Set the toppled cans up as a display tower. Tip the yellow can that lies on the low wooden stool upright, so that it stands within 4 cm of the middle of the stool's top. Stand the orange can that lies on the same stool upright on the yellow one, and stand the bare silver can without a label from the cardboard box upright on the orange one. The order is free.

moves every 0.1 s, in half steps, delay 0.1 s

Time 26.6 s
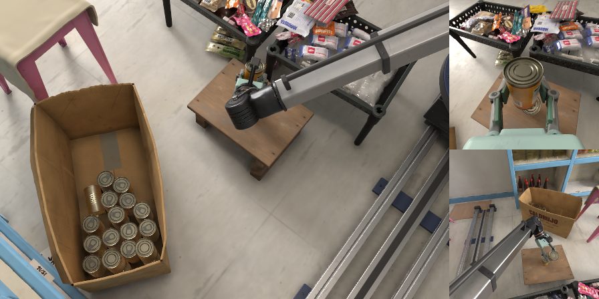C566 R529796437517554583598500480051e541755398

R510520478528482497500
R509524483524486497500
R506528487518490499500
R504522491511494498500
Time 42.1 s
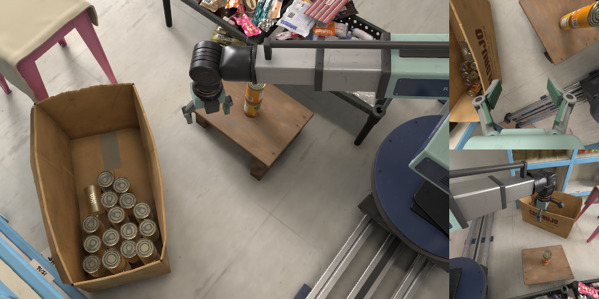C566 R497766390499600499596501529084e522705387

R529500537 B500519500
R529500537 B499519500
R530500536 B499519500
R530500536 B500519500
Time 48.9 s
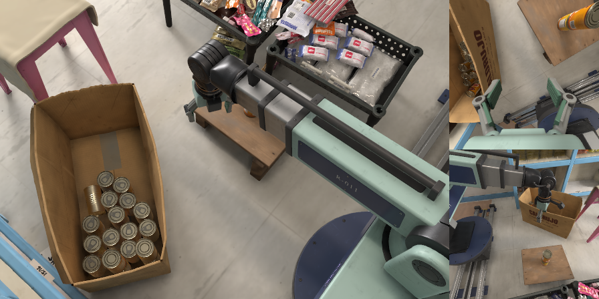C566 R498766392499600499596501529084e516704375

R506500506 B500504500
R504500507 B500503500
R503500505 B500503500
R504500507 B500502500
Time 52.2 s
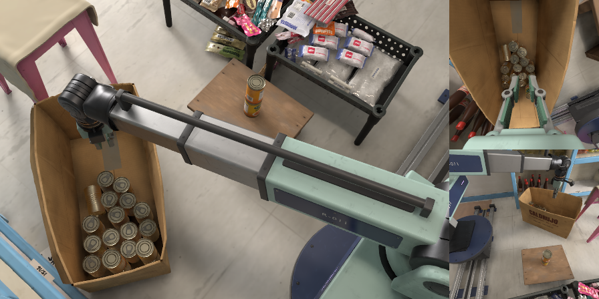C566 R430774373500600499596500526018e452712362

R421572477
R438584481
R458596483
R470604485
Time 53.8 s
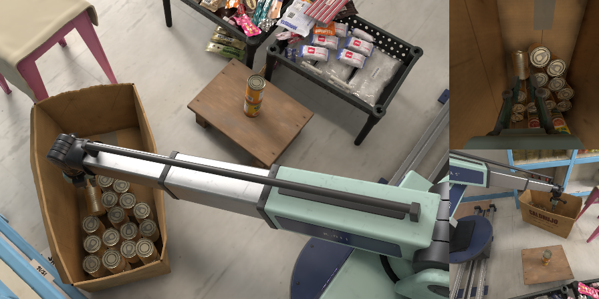C566 R409830366500600499597500526018e430763358

hold
hold
R499504498500500500497
R497510499
R495520499
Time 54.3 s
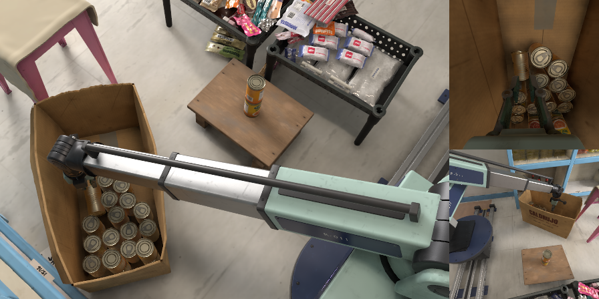C566 R409831366500600499597500526018e430764358

R492528498500498500500
R491536496500496500500
R490542494
R492546495
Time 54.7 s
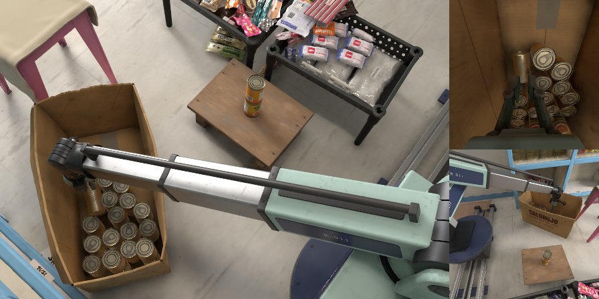C566 R408836366500600499596500527015e429768358

R494548494501498502500
R498548497
R498546497
R499538498
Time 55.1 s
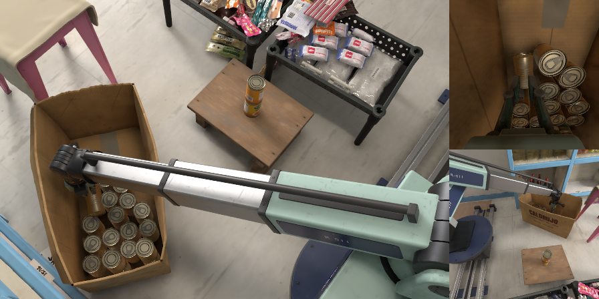C566 R407844365500600500596500528015e428775357

R500530500
R502522499
R501516502
hold
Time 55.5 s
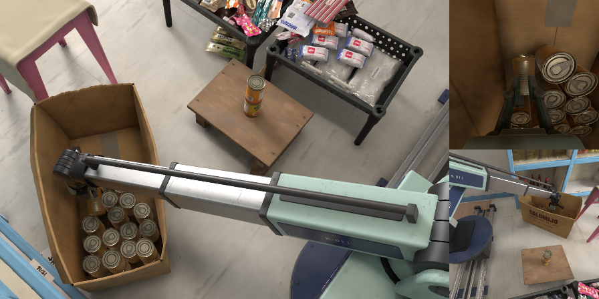C566 R407849364500600500596500528015e428781357

hold
R500500500
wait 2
R500502500
R500504500
R499506498
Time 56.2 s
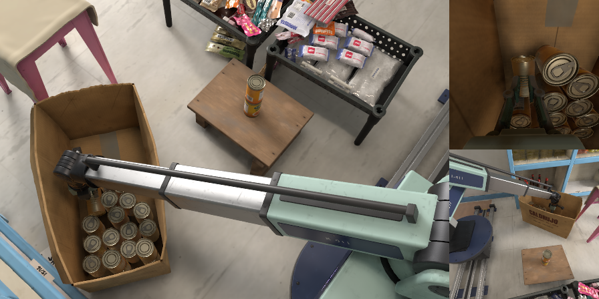C566 R407851365500600500596500528015e428782357

R499508498
R499508498
R500508500
R500506500
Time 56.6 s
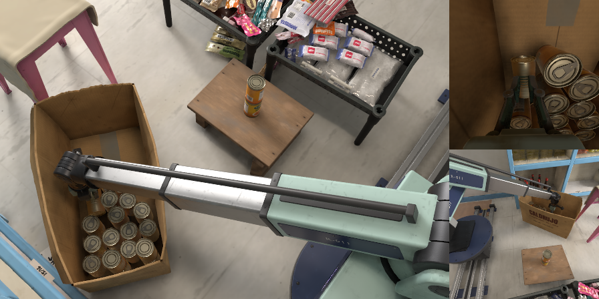C566 R407852364500600500596500528015e427783357

R500506500
hold
R500504500
R501504502
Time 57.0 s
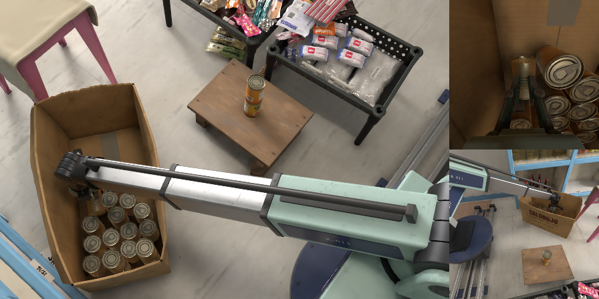C566 R407853364500600500596500528015e427784357

R501504502
R501506502
hold
R500500500
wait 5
R501502502
R501504502499500498500
R500506504
R499508505
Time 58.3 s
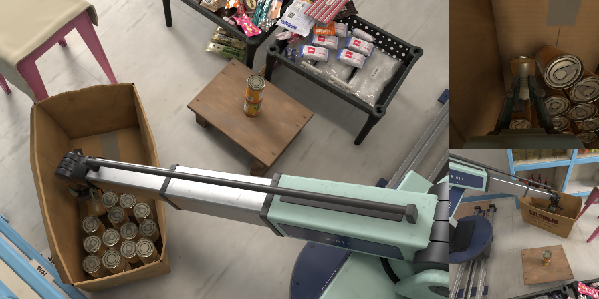C566 R407853364500600500596500528015e428784357

R500508507
R499508510
R497508511500500500500
R496508514
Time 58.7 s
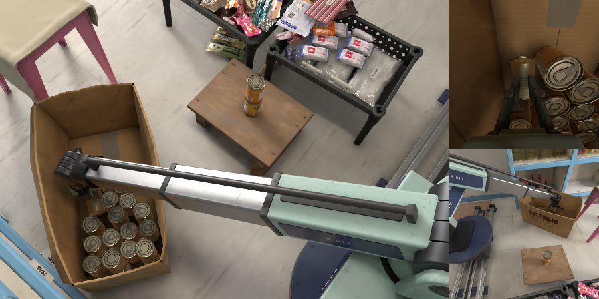C566 R407853365500600499596500528015e427784358

R495508515
R494508517
R494506517
R493508520
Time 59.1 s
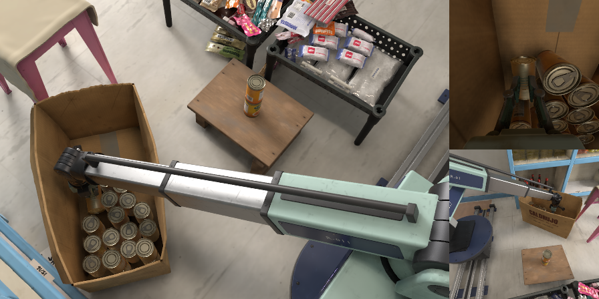C566 R406853367500600499596500528015e426784360

R494508522
R494508525
R494508525
R494508525
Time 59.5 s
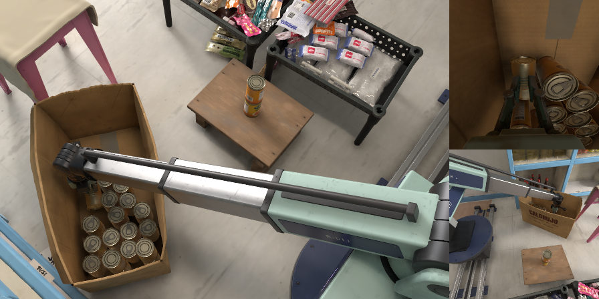C566 R405853371500600499596500528015e425784363

R494508525
R494508525
R494508525
R493508523
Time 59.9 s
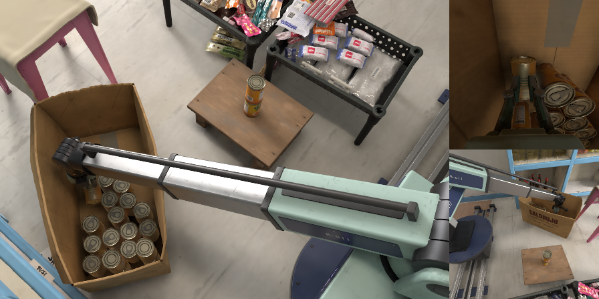C566 R404853375500600499596500528015e424784366

R493508523
R493508523
R494508525
R494508525
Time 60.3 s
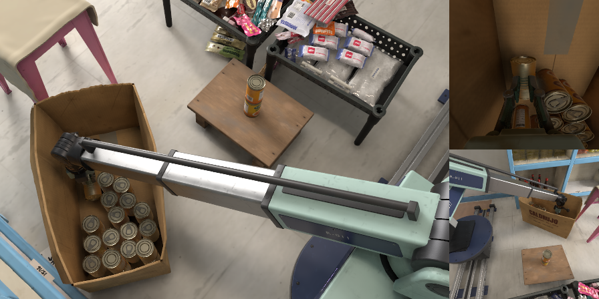C566 R403853379500600499596500528015e423784371

R494508525
R494508525
R494508525
R495508524
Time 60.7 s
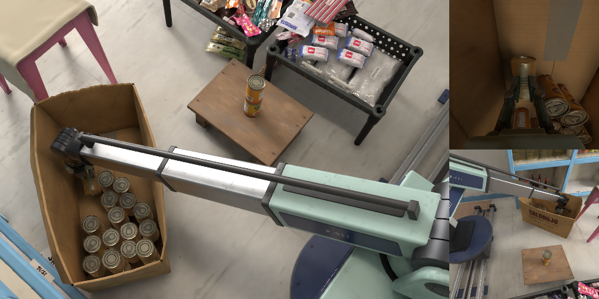C566 R402853382500600499596500528015e422784373

R494508522
R497508518
R496508516
R498508513
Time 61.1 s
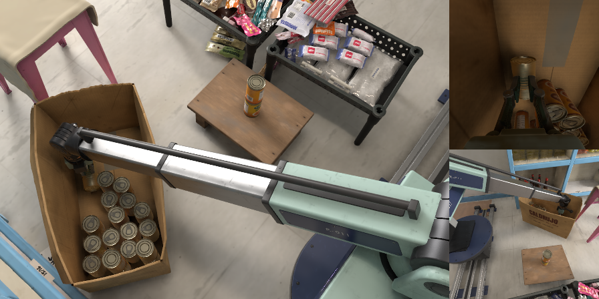C566 R401853386500600499596500528015e421785377

hold
R499508505
hold
hold
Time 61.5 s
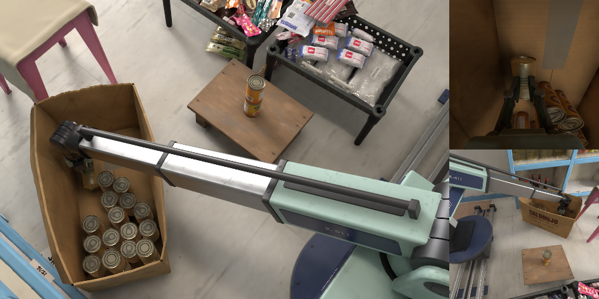C566 R401853387500600499596500528015e421785378

hold
R501506502
R500502500
R500498500
R498494501
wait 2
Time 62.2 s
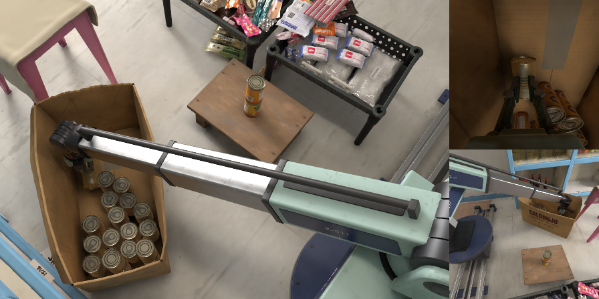C566 R400853387500600499596500528015e420784378

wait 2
R502498499497500502540
R503498501492500502540
R505496501486500504540
R508496505481498507540
